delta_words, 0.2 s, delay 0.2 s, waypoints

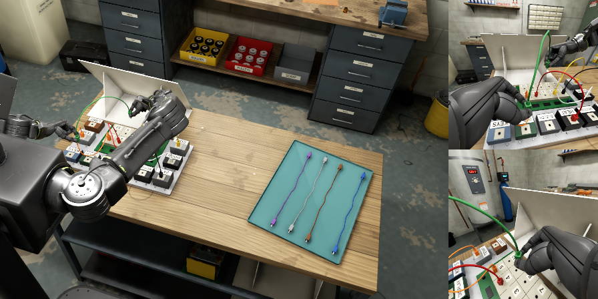R -306 1043 1113, -65 74 -15, -22 0 98, 1, tips 13 29 104, 13 49 105, 6 38 53, -9 36 47, -18 35 43. L -482 1048 980, 66 74 -9, -13 0 -99, 1, tips 13 -31 104, 13 -50 105, 5 -38 53, -8 -36 47, -18 -35 42. Base. Camera 1214, 3 74 67, 100 -5 0

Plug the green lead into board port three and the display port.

R down 13 away 1 tipaway 0 close 1t501510497i502489496m500500501r500500500l500500500 L right 1 down 11 near 2 tipaway 0t501489497i502512496m500500500r500500500l500500501 B500500500
